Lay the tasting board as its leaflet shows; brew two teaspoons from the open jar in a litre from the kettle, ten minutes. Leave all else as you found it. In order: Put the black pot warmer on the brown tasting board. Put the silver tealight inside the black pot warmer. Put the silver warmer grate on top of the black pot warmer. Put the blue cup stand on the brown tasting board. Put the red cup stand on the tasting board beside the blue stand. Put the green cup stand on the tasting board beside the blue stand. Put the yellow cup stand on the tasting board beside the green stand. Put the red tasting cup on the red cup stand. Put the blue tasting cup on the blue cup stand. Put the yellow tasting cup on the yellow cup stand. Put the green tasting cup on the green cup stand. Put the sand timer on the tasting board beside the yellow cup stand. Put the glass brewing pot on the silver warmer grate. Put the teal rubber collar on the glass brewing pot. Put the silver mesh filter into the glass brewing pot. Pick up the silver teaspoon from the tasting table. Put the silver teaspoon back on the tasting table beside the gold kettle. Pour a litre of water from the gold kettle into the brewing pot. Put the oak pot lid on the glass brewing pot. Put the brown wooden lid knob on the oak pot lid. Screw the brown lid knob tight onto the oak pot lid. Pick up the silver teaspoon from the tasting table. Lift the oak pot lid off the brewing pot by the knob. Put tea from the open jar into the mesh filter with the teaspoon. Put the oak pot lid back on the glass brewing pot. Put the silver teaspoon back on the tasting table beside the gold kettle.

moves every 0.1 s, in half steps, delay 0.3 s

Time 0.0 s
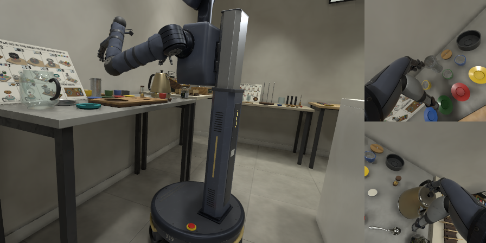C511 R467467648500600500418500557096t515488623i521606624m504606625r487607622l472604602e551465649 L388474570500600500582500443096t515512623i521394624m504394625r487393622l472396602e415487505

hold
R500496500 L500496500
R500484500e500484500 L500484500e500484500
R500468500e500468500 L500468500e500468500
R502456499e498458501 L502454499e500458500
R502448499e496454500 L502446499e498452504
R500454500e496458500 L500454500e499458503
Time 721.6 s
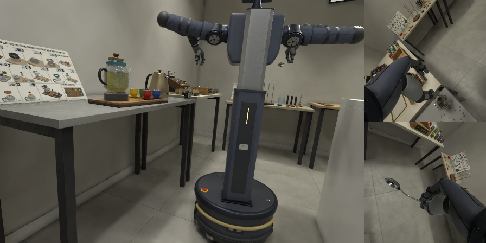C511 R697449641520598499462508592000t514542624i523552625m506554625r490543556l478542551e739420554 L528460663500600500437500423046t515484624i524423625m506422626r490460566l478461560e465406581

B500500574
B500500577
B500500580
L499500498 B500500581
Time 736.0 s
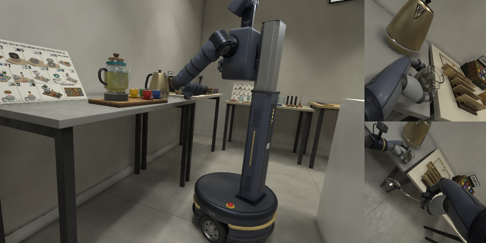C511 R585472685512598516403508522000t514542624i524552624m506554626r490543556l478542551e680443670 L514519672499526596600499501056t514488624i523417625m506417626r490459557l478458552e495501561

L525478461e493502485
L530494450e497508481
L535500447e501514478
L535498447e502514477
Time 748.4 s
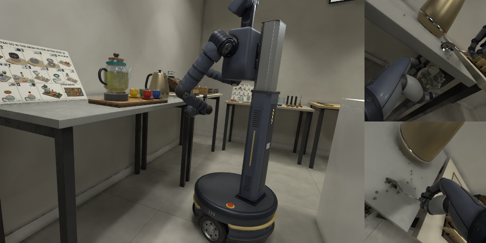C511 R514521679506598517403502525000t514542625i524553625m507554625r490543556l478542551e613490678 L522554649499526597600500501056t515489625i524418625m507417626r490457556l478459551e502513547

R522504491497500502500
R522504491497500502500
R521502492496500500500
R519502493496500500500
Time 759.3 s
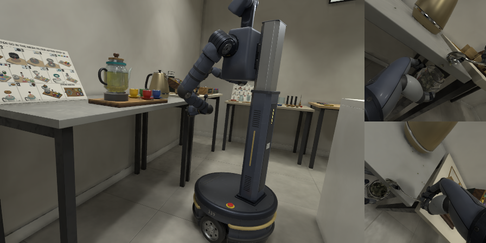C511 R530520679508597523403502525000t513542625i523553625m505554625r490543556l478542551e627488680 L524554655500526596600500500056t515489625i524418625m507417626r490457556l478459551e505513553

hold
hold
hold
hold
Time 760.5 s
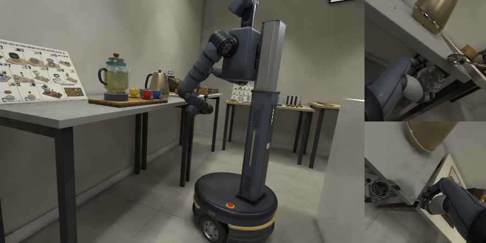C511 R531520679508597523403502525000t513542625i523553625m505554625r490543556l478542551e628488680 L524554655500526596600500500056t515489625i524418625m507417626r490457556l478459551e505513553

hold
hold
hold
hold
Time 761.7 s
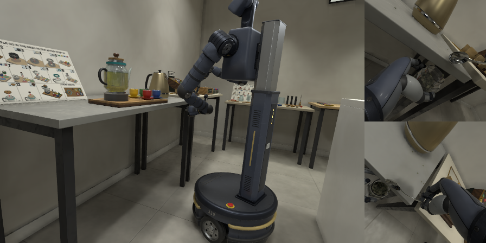C511 R531517679509597524403503525000t513542625i523553625m505554625r490543556l478542551e626487680 L524554655500526596600500500056t515489625i524418625m507417626r490457556l478459551e505513553

R503492493515528502500
R503492493515532505500
R503492493516532507500e467508492
R503492493517530504500
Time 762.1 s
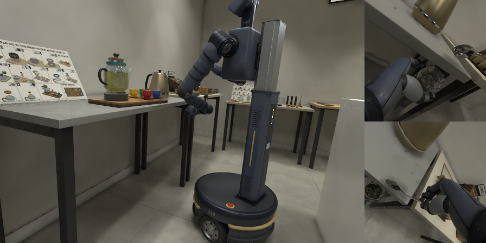C511 R532513678511595531408498538000t513542625i523553625m505554625r490543556l478542551e622489680 L524554655500526596600500500056t515489625i524418625m507417626r490457556l478459551e505513553

R503492493517530504500
R503492493515532505500
R501492494515532505500
R501494494514526503500
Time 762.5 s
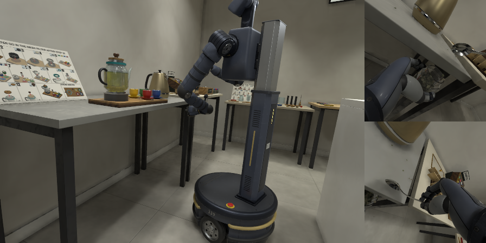C511 R533511677516591539420489558000t513542625i523553625m505554625r490543556l478542551e614491677 L524554655500526596600500500056t515489625i524418625m507417626r490457556l478459551e505513553

R490492492513518506500e469544458
R494492494511518507500e472610395
R505498497511526503500e469624361
R510502501513532501500e469582383
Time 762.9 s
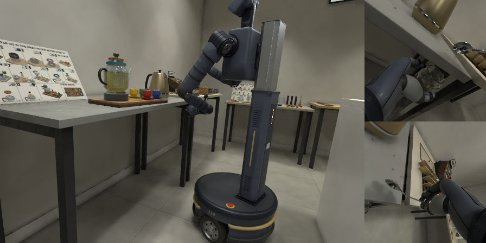C511 R533510676521588544433480572000t513542625i523553625m505554625r490543556l478542551e608493675 L524554655500526596600500500056t515489625i524418625m507417626r490457556l478459551e505513553

R504500500515532502500e467542417 L500498500
R500500500518532503500e467524436
R494500502518532503500e463514445
R490500504517530501500e460506452
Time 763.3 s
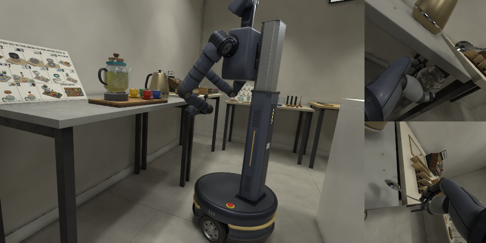C511 R533508676527584547451470582000t513542625i523553625m505554625r490543556l478542551e599515647 L524554655500526596600500500056t515489625i524418625m507417626r490457556l478459551e505513553

R484502508517530497500e457498461
R479508511516530495500t503515494m500494497e455490469
R478512514515528498500e456486476
R480516513515526498500e463486478
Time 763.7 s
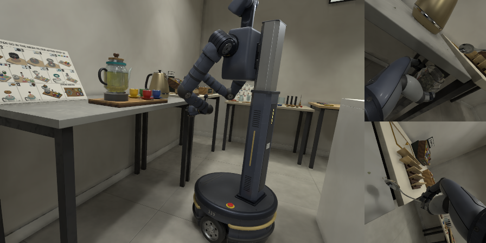C511 R532508676537579549472459587000t513542625i523553625m505554625r490543556l478542551e591516637 L525554655500526596600500500056t515489625i524418625m507417626r490457556l478459551e505513553

R488518510508516497500
R496516505
R501512502
R502508499
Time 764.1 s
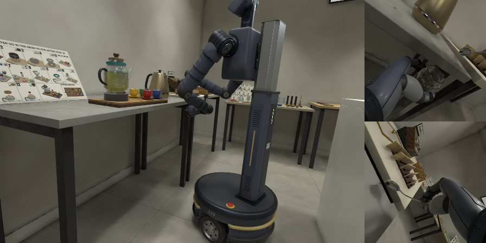C511 R528511679550572548489450586000t513542624i523553625m506555625r490543556l478542551e583514632 L524554655500526596600500500056t515489625i524418625m507417626r490457556l478459551e505513553

R502504499
hold
hold
hold
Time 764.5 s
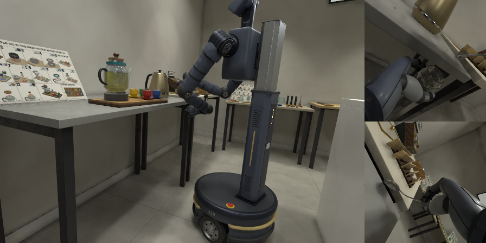C511 R528514679550572548489451586000t513542624i523553625m506555625r490543556l478542551e583514632 L525554655500526596600500500056t515489625i524418625m507417626r490457556l478459551e505513553

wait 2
R500502500506500501500
R500504500510502501500e504500510
R500506500512502500500
R498506501512500500500
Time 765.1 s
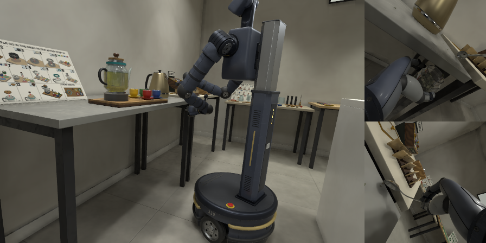C511 R528514679550572548489451586000t513542624i523553625m506555625r490543556l478542551e583514632 L524554655500526596600500500056t515489625i524418625m507417626r490457556l478459551e505513553

R499508498507500500500
R500508496
R499506491501500502500
R498502489500500504500
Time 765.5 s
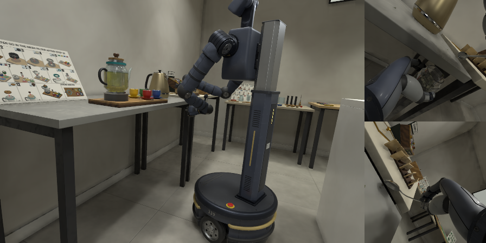C511 R528515680550568554490443582000t513542624i523553624m506555625r490543556l478542551e585515633 L524554655500526596600500500056t515489625i524418625m507417626r490457556l478459551e505513553

R497502488499502506500
R496502486496504505500
R497502483493504507500e491502475
R497502483494504509500e491502470
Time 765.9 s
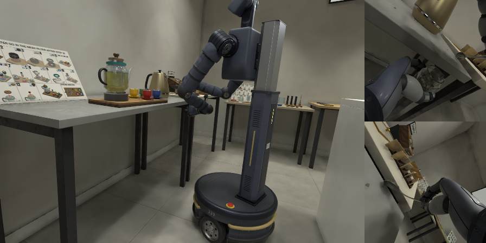C511 R527516678549568554491442581000t513542624i523553624m506555625r490543556l478542551e585515632 L524554655500526596600500500056t515489625i524418625m507417626r490457556l478459551e505513553

R497502488495506508500e491500478
R497502492496504505500e491498486
Re495500492
hold
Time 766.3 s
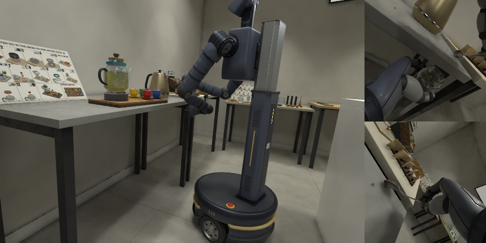C511 R526517675547573549497446584000t513542624i523553624m506555625r490543556l478542551e582515626 L524554655500526596600500500056t515489625i524418625m507417626r490457556l478459551e505513553

hold
hold
hold
hold
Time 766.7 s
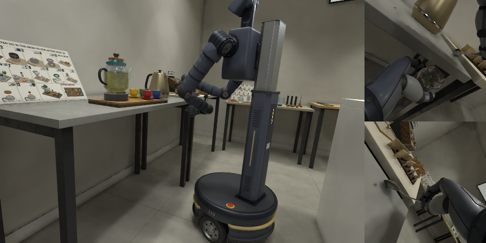C511 R526518674547575547499447585000t513542624i523553624m506555625r490543556l478542551e582515625 L525554655500526596600500500056t515489625i524418625m507417626r490457556l478459551e505513553

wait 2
R499500498499496503500
R497500495499492503500e511504510
R496500490498484504500e520506520
R495502489494478506500m500492497e528508525
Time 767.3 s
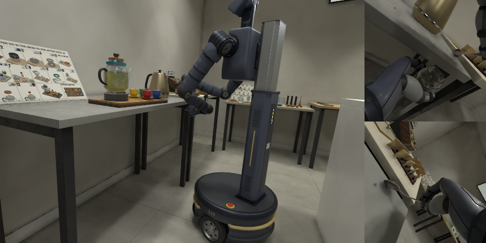C511 R526518674547575547499447585000t513542624i523553624m506555625r490543556l478542551e582515625 L524554655500526596600500500056t515489625i524418625m507417626r490457556l478459551e505513553

R496502490492476505500e530508529
R497500492490476506500e528506530
R497500495487476506500e527506521
R497502495488478503500
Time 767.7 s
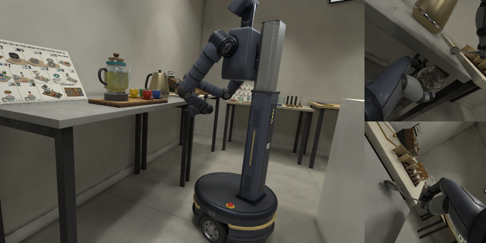C511 R525518672537578551489449586000t513542624i523553624m506555626r490543556l478542551e587517631 L524554655500526596600500500056t515489625i524418625m507417626r490457556l478459551e505513553

R498500497490484504500
R499498498495490503500
R499500498498494501500
hold
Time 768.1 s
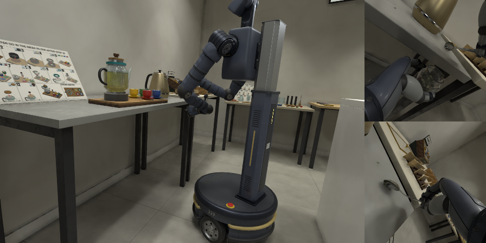C511 R523519671526583549476456587000t513542624i523552624m506554626r490543556l478542551e592518633 L524554655500526596600500500056t515489625i524418625m507417626r490457556l478459551e505513553

R502500499
hold
hold
hold
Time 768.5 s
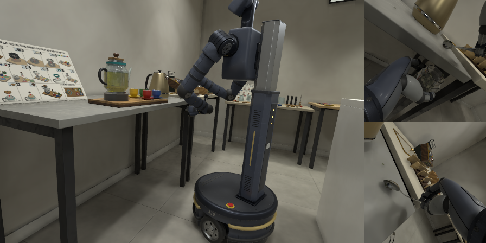C511 R523519671523584549473457586000t513542624i523552624m506554626r490543556l478542551e593519634 L524554655500526596600500500056t515489625i524418625m507417626r490457556l478459551e505513553

hold
Ri499493497m499492495
hold
hold
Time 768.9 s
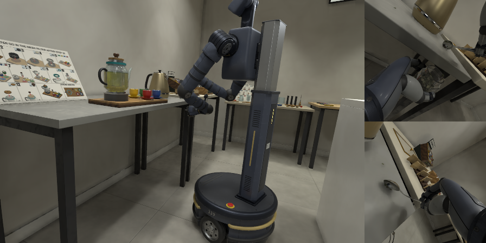C511 R523519671523584549473457586000t513542624i523552624m506554626r490543556l478542551e593519634 L524554655500526596600500500056t515489625i524418625m507417626r490457556l478459551e505513553

hold
hold
hold
hold
